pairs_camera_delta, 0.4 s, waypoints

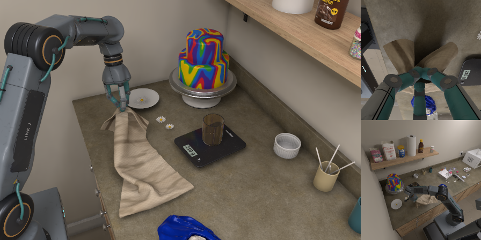R -201 -46 1155, 10 91 41, 99 -6 -10, 0, tips 0 -4 148, 3 6 149, -11 4 147. Camera 844, 1 -78 -62

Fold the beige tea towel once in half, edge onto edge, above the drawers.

position x=-22 y=+29 z=+84 rotation rx=-0.4 ry=+1.0 rz=-0.3 grip=+39 thumb thumb_x=+0 thumb_y=+29 thumb_z=-20 index index_x=-33 index_y=-23 index_z=-33 middle middle_x=+33 middle_y=-16 middle_z=-26
